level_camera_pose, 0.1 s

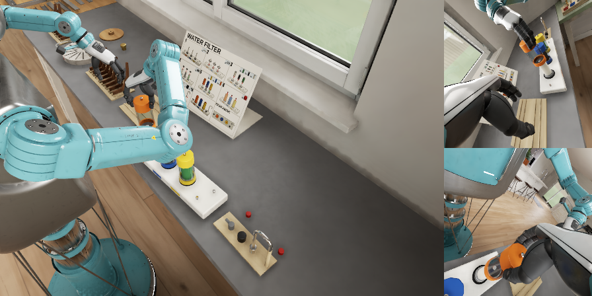R -268 694 853, 0 100 0, -96 0 27, 48, tips 15 13 124, 24 76 125, 6 78 125. L -418 714 1026, 0 100 0, -98 0 18, 62, tips 15 -8 125, 24 -85 126, 6 -85 126. Base. Camera 948, 0 73 68, 100 0 0
R433674463500600500404500527048t500500500i500500500m500500500 L395678507500600500402500518062t500500500i500500500m500500500 B500500500

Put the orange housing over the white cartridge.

R433675463500600500404500527034t503528494i499486498m501486496 Li500499500
